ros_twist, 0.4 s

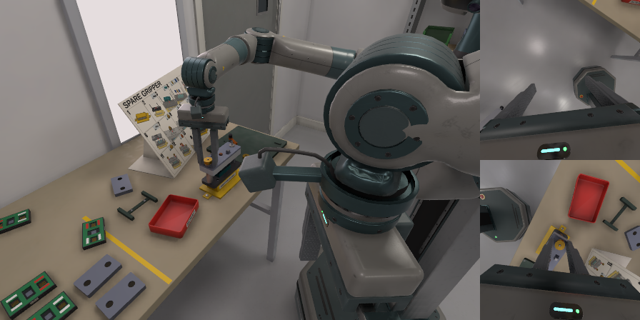R 645 -68 136, 0 0 -100, 98 -21 0, 34. L 462 429 276, 0 0 -100, 0 -100 0, 128. Base. Camera 563 588 604, -2 -81 -59, -100 3 -1

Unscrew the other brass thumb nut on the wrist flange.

right_twist: {linear: {x: -0.001, y: 0.000, z: -0.001}, angular: {x: 0.00, y: -0.02, z: -1.98}}
right_gripper: {position: 0.034}
left_twist: {linear: {x: 0.000, y: 0.000, z: 0.000}, angular: {x: 0.00, y: 0.00, z: 0.00}}
left_gripper: {position: 0.128}
cmd_vel: {linear: {x: 0.000, y: 0.000}, angular: {z: 0.000}}
